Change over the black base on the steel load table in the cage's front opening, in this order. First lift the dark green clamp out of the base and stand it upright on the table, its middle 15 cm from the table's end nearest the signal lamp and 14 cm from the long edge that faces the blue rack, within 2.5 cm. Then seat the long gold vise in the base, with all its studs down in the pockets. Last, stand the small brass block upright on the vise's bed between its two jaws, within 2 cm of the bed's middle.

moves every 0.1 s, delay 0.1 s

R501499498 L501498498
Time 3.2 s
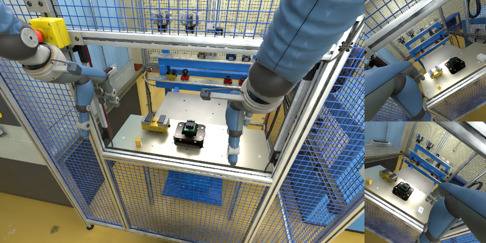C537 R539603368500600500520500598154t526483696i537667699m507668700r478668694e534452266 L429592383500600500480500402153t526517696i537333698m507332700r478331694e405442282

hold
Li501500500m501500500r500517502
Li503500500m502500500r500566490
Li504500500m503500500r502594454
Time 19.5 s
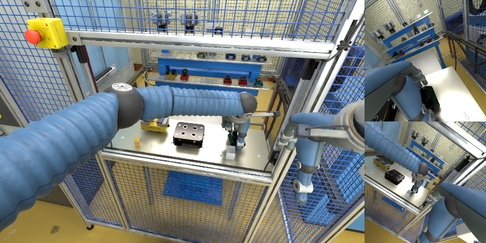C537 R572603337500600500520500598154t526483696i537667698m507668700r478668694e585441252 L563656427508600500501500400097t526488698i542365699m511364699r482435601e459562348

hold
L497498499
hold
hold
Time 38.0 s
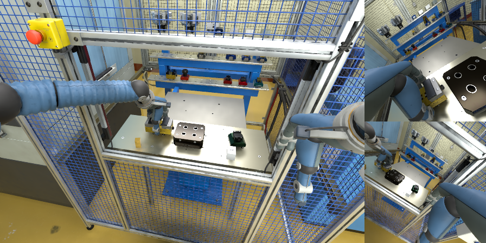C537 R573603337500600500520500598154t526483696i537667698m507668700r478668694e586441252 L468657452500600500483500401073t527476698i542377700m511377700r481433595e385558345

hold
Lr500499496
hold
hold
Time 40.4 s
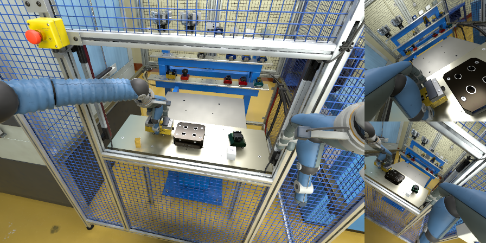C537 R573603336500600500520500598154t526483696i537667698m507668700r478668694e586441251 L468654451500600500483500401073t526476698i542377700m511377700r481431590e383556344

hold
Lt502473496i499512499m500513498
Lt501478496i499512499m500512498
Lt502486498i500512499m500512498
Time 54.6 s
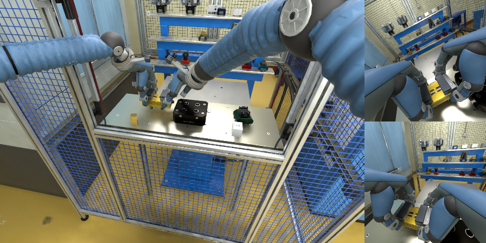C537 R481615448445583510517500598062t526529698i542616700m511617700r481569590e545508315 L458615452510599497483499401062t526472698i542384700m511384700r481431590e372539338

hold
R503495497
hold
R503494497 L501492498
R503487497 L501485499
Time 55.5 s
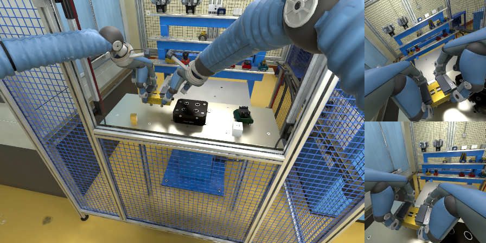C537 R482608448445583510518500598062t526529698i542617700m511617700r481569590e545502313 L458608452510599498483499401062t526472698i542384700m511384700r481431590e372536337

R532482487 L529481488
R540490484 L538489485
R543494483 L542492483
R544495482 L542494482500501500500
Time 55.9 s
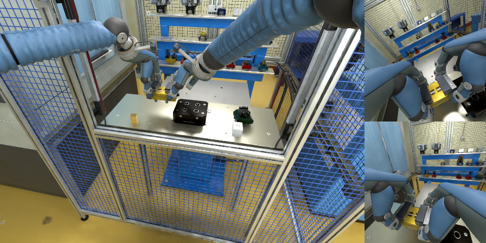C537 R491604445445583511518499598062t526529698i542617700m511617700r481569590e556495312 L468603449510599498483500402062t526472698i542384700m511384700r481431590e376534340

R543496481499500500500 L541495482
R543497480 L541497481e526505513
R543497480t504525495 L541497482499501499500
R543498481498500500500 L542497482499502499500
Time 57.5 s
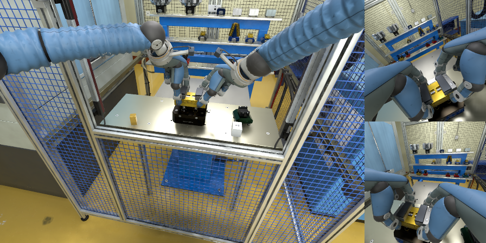C537 R520604432446583511520500598062t527529698i542617700m511617700r481569590e584486307 L496604437511599497480499402062t527472698i542384700m511384700r481431590e388533346

hold
R503496497
hold
R502496498
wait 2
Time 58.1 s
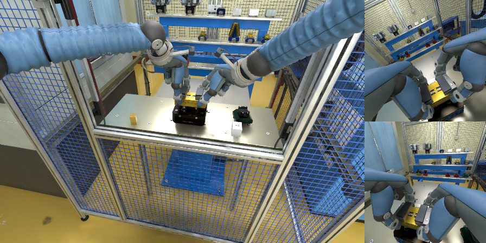C537 R520604432446583511520500598062t527529698i542617700m511617700r481569590e585486307 L497604437511599497480499402062t527472698i542384700m511384700r481431590e388533346

R501498498 L500498499501500500500
R500501498501500500500 L499500499
R500504498 L499503499
R501506498 L499505499501499499500
R502506498 L501506498
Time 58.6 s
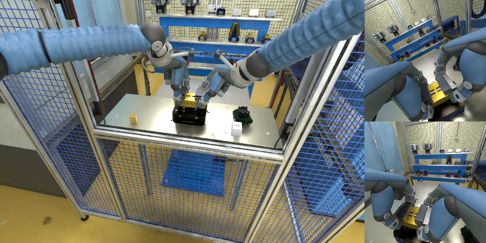C537 R520606433446584512520499598062t527529698i542617700m511617700r481569590e586488308 L496606437511599497480500402062t527472698i542384700m511384700r481431590e388534346

R502507498 L501506498
R502506498 L501505498
R502505498 L501504499
R501502498
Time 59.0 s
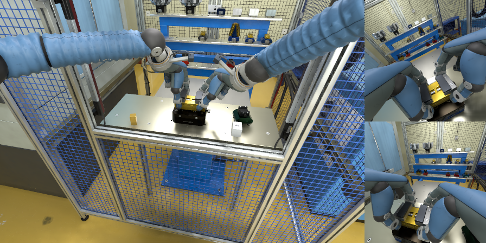C537 R520609432446584512520499598062t527529698i542617700m511617700r481569590e587491309 L496609437512599498480500402062t527472698i542384700m511384700r481431590e387535346

R501500498 L500498498
hold
hold
R501501497t502519497i499490498m499490497 L501500498t503480497i498510498m500509497
Rt501506499i500497499m500497499 Lt501493499i499503499m500503499e508509504
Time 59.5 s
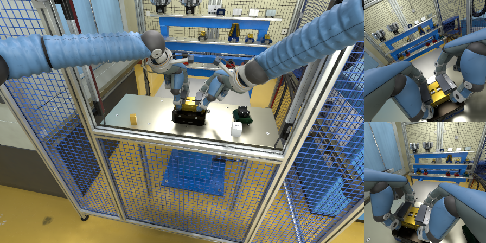C537 R520610433446583512520499598062t527529698i542617700m511617700r481569590e587491309 L496610438512599498480500402062t527472698i542384700m511384700r481431590e387535346

Rt500499500i500501500m500501500 Lt500501500i500499500m500499500
Rt500498500i500502500m500502500 Lt500502500i500498500m500498500
Rt500497500i500503500m500503500 Lt500503500i500497500m500497500
R500500498t500496500i500504500m500504500 Lt500504500i500496500m500496500
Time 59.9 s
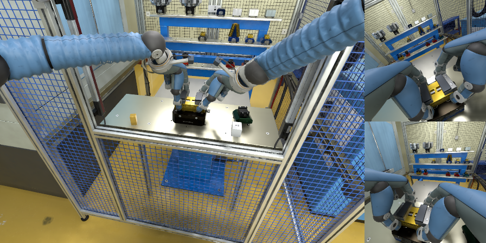C537 R520610433446583512520499598067t527527698i542620700m511619700r481569590e587492310 L496610438512599498480500402067t527474698i542381700m511381700r481431590e388536347

Rt500489500i500513500m500514500r500497507 Lt500511500i500487500m500487500r500502507
Rt500487500i500516500m500519500r501496510 Lt500513500i500484500m500484500r501504510
Ri500512500m500521499r501496511 Lt500509500r500503512
Rt500496500m499515499r500499508 Lr500501509
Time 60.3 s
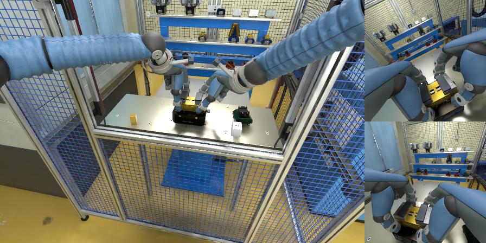C537 R520610433446583512520499598093t527516698i542634700m511634699r482566598e587492310 L496610438512599498481500402092t526485698i542367700m512367700r482435598e388536347

Rr500500506 Lr500500506
Rm500498500r500500504
R503496498t500495500i500505500m500497501 L499496499t500503500i500497500m500497500
R511489496502500498500i500506500 L493488500501500501500t500505500i500494500m500494500r500500501
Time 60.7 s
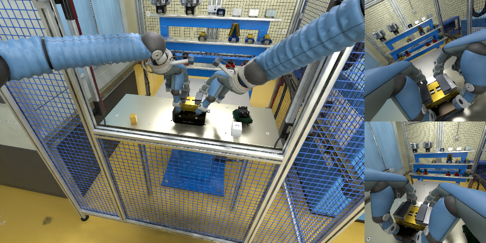C537 R520611433446583512520499598100t527513698i542636700m511643699r482565606e587492310 L496610438512599498481500402097t526487698i542364700m512364700r482435606e388536346

R520480493504500496500 L484480501503500502500
R528472489506500494500 L469476502508500504500e480495491
R532470482507500493500 L457477503513500506500e471498487
R532472469506501491500 L455483502514500506500
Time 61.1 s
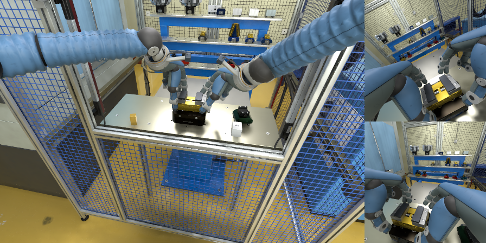C537 R528603430451585518520491598107t527509698i542642700m511642700r482565606e593485305 L487604439508599506480508402107t526492698i542358700m512358700r482435606e380533343

R530475455506501489500 L462489502512499506500
R528480443505501487500 L477494501
R527484437504501487500 L490496500503500503500
R528488434500501488500 L498498500
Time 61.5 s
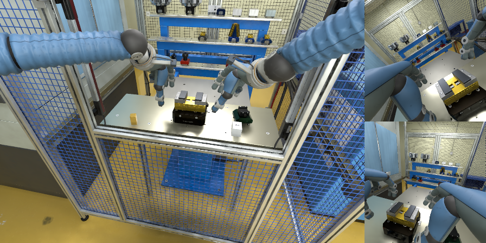C537 R537596417462589526521481596107t527509698i542642700m511642700r482565606e599471292 L477601441504598517481518404107t526492698i542358700m512358700r482435606e373533340

R527491434497500490500
R527492434494500491500 L501499499
R527493434494500492500
R527493434494501492500e489468462
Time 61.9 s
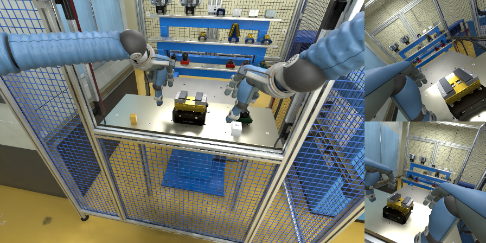C537 R547592393474593527520478595107t527509698i542642700m511642700r482565606e598458278 L477601442503598517480517404107t526492698i542358700m512358700r482435606e373533340

R528493434494501492500e489470461
R527493434494501492500e485471460
R526494437494501493500e482473460
R522495446494501494500
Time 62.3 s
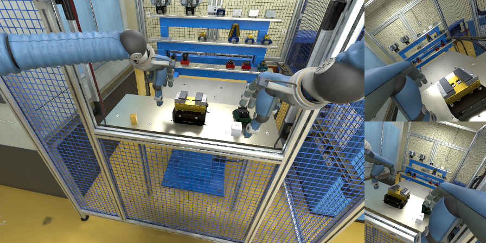C537 R556590371482595524520480596107t527509698i542642700m511642700r482565606e598449263 L477601442503598517480517404107t526492698i542358700m512358700r482435606e373533340

R518496458495500495500
R512498474496500496500
hold
hold
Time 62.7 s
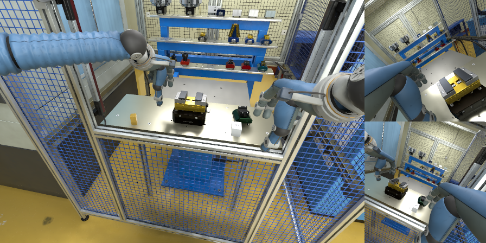C537 R560589361486597521520482596107t527509698i542642700m511642700r482565606e596444255 L477601442503598517480517404107t526492698i542358700m512358700r482435606e373533341

hold
hold
R501498498
Lt500501500i499499500m499501500
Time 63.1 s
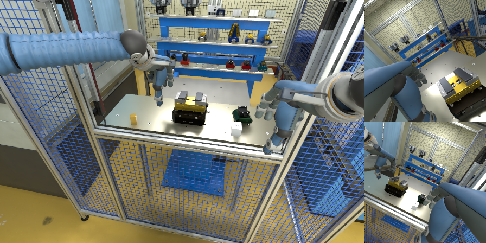C537 R561589360486597520520483597107t527509698i542642700m511642700r482565606e594443254 L477601442503598517480517404107t526492698i542358700m512358700r482435606e373533340

Lt500506501i496492501m498520494
Lt500515500i491483500m497555469
Lt500518500i489484500m499564441
Lt501514499i491486497m501547436
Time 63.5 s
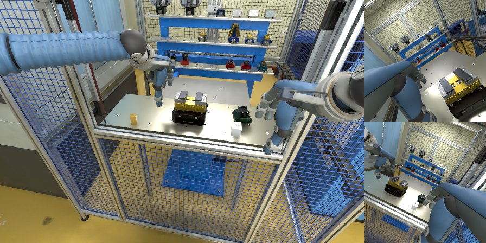C537 R561589360486597520520483597107t527509698i542642700m511642700r482565606e593443254 L477601442503598517480517404103t526506698i533342700m508412668r482435606e373533340

Lt500511498i493492497
Lm501505483
Li498493498m501501491
Lm501500493
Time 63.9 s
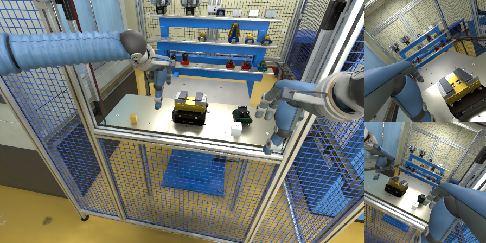C537 R561589360487597520520483597107t527509698i542642700m511642700r482565606e593443254 L477601442503598517480517404105t526516697i527339699m510431626r482435606e373533340

hold
L499499498t500491502i500509502
L492501493500498499500t500483501i500519502
L482503487500495499500t500484501i500518502
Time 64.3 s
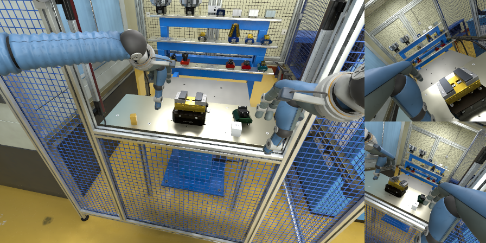C537 R561589360486597520520483597107t527509698i542642700m511642700r482565606e593443254 L477601442503598517480517404101t526512698i526339699m511430620r482435606e373533340

L469506480500492499500t500489500i500512500
L460507474500490499500t500489500i500511500e473509484
L454509471499488498500t500488500i500511500
L452509469498487498500t500489500i500512500
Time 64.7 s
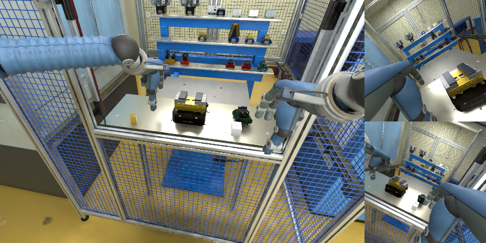C537 R561589360486597520520483597107t527509698i542642700m511642700r482565606e594443254 L464604435503598519492519402070t526492698i527361700m511430620r482435606e362535334

L452510470498488498500t500490500i500511500
L455509471498489499500t500490500i500512500
L462507476497490499500t500491500i500512500
L472505481497492500500t500491500i500512500e486506488
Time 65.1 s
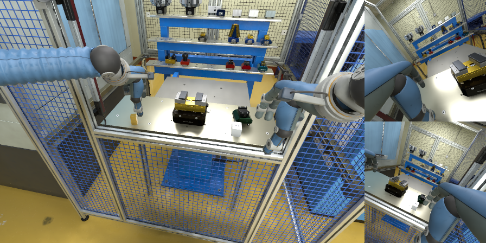C537 R561589360486597520520483597107t527509698i542642700m511642700r482565606e594444255 L450607426504598519504519402053t526481698i527374700m511430620r482435606e351537325

L484502489t500491500i500505500
L494501494498498501500t500490500i500505500
L499499498t500497500i500501500
Lt501497499i501509499m500499498r500500499
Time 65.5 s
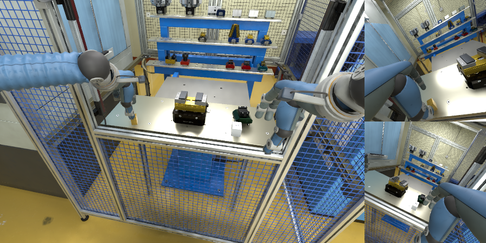C537 R561589361486597520520483597107t527509698i542642700m511642700r482565606e594444255 L444609423504598517510517402037t526469698i527383700m511431620r482435606e349538323

Lt500497500i500502500m499499500r500501500
Lt500492499i500506499m500500499r500500499
Lt500485498i501510498m500500495r500500495
Lt500499500i500499500m500500501r500500501
